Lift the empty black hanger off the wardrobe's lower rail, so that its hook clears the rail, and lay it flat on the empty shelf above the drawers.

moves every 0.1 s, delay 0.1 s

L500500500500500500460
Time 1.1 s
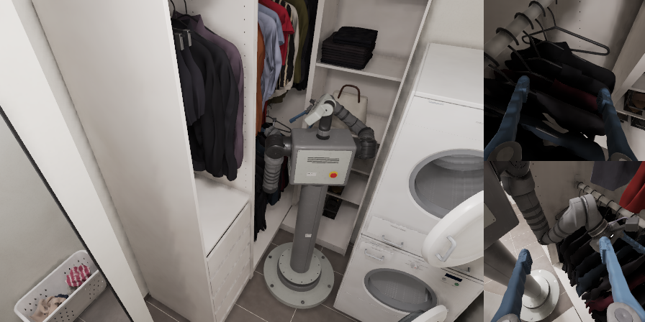C539 R589773666425550456443487581124e701786664 L552814713504555583594527478124e544843607

L499500500500498501460
L496500499501495503460e495500498
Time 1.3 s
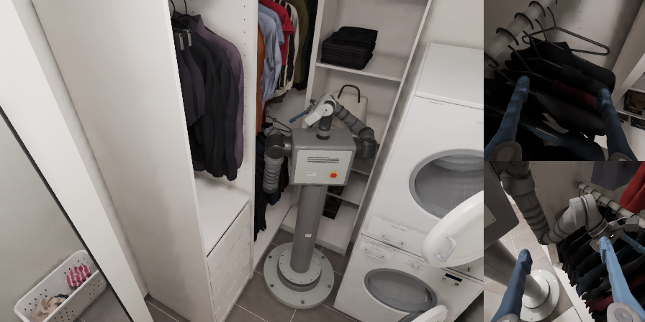C539 R589773666425550456443487581124e701786664 L552814713504555583594527478123e544843607

L493498497503489507460e487500496
L490497494505483511500e479500496
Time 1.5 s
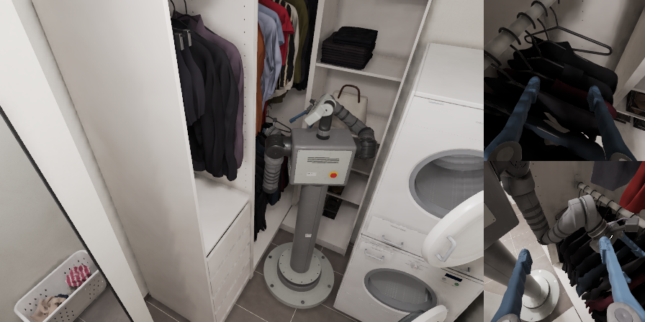C539 R589773666425550456443487581124e701786664 L551814713500555583594529481084e544843607

L492497493507479513500e483500495
L497500491509477514500e494501493
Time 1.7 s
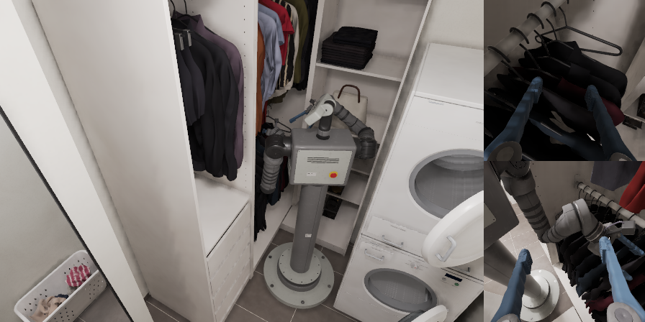C539 R589773666425550456443487581124e701786664 L550814712487552584593536492075e541843606

L507505491511478515500
L519510489514481516500
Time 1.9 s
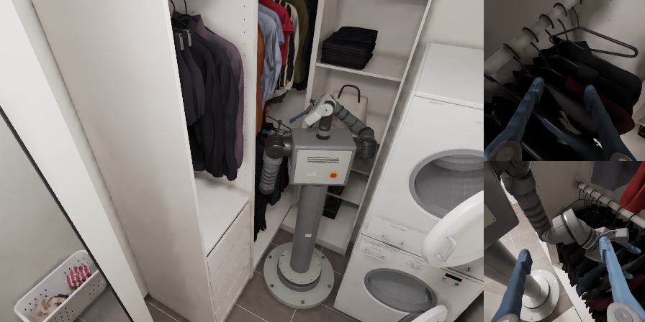C539 R589773666425550456443487581124e701786664 L549814710471546584590543507075e539843605

L533513487518485516500e506503481
L545513483523489516500e506503480
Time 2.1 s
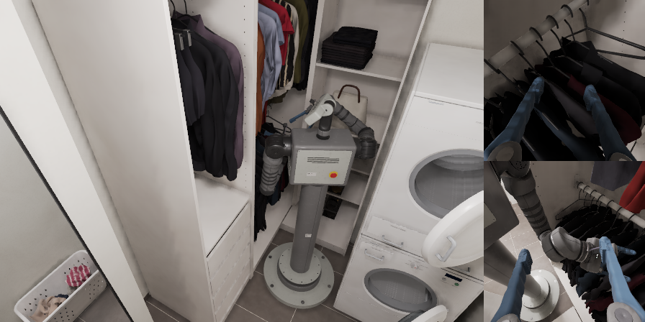C539 R589773666425550456443487581124e701786664 L553816709458536583584550521075e540844603

L553510480529493511500
L555507478534497504500
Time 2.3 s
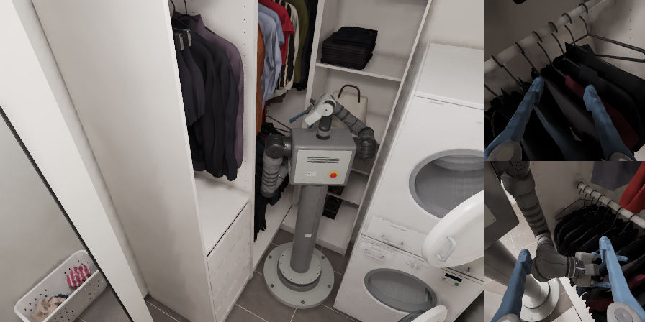C539 R589773666425550456443487581124e701785664 L561819706450520584577554533075e541844599

L554505478537502496500
L550504479538507489500
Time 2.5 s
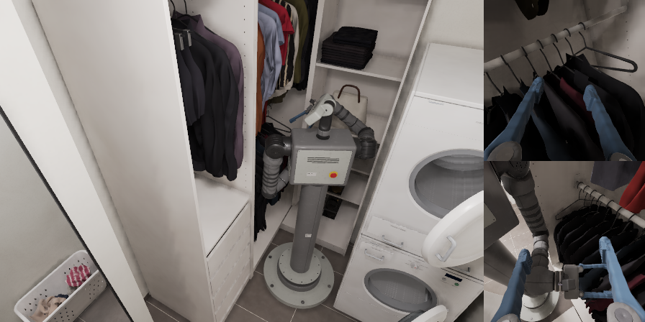C539 R589773666425550456443487581124e701785664 L570820702448502585576547545075e543845596

L544503482537511483500
L537503485535514478500
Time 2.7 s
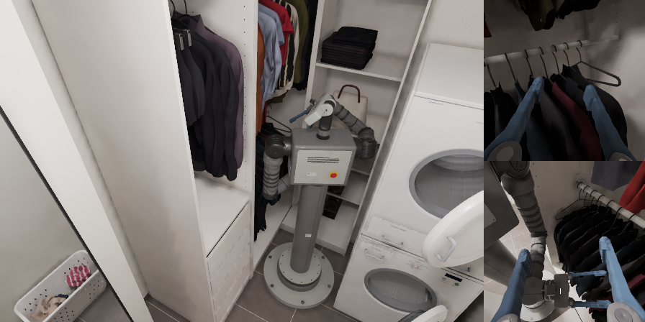C539 R589773666425550456443487581124e701785664 L579821698451486586580531551075e544845594

L530504489532516474500
L524504492529518471500e499500503
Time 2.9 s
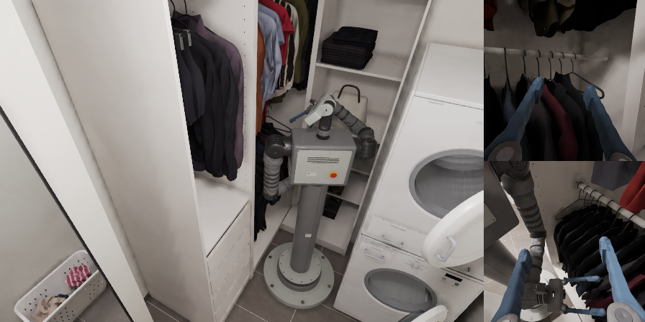C539 R589773666425550456443487581124e701785664 L585821695456474586587509548075e545845593

L518504496526519468500
L514504500523520466500
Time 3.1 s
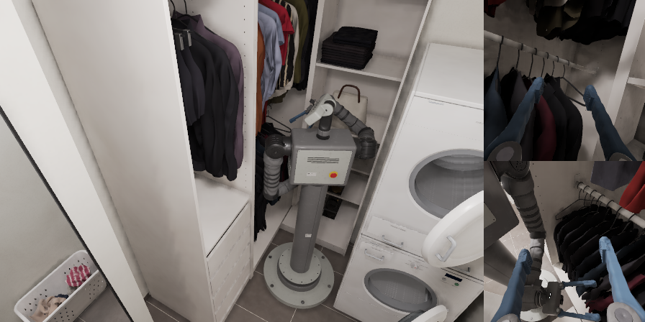C539 R589773666425550456443487581124e701785664 L589822694460467585592486538075e545845593

L510503506519520464500
L507503511516521462500
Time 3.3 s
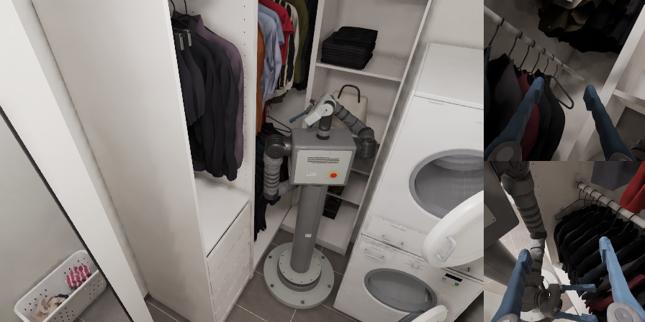C539 R589773666425550456443487581124e701785664 L591822694462464585591469527075e545845594

L504502516512521461500
L503502521509520460500
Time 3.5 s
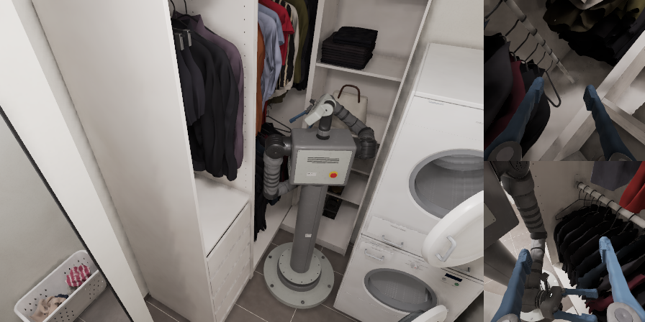C539 R589773666425550456443487581124e701786664 L593823696465464587581442508075e545845595

L503501528504519459500
L504500536500519458500
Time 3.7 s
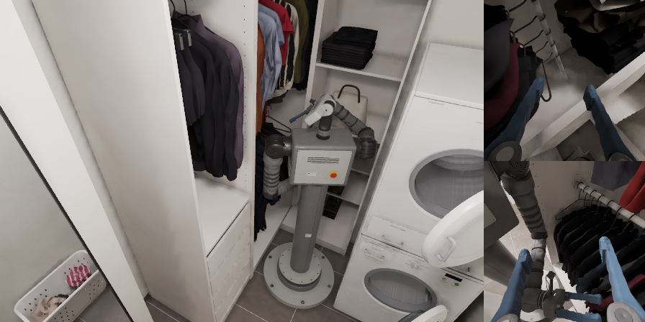C539 R589773666425550456443487581124e701786664 L593823700468468589565424496075e544845596

L504499545495518458500e501498518
L506498554490517459500e503498523
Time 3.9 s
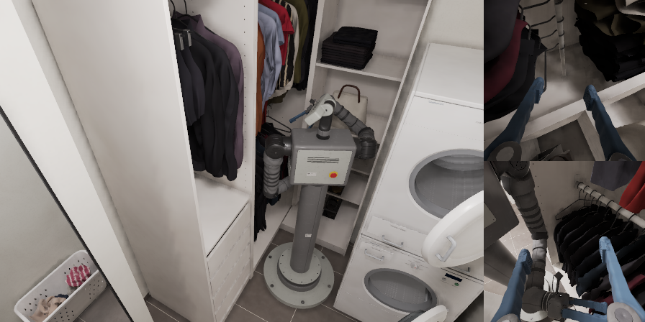C539 R589773666425550456443487581124e701786664 L594823705470473591549414491075e545845597

L505499562484515463500e509496530
L503501568479512468500e517494536
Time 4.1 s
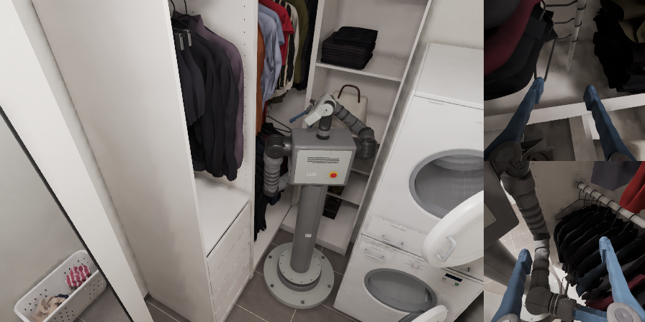C539 R589773666425550456443487581124e701786664 L594823713474485595526404491075e545844601

L500504567476508475500e522491541
L497508562475505482500
